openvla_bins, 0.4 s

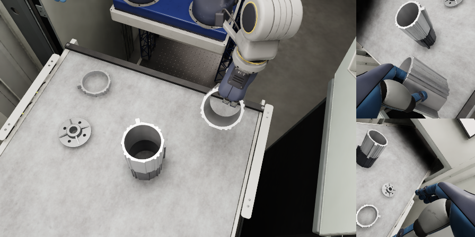R -237 -304 599, -7 42 90, -32 85 -42, 81, tips 13 -10 103, 18 89 104, 3 90 105, -11 90 102. L 119 -72 623, 17 0 99, 45 -89 -7, 0, tips 15 -34 102, 17 -47 105, 4 -47 104, -11 -52 102. Camera 775, 7 -42 -90

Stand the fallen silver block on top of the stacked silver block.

128 128 128 128 128 128 255 128 128 128 128 128 128 128 128 128 128 128 128 107 124 102 78 107 149 0 128 128 128 128 128 128 128 128 128 128 128 128
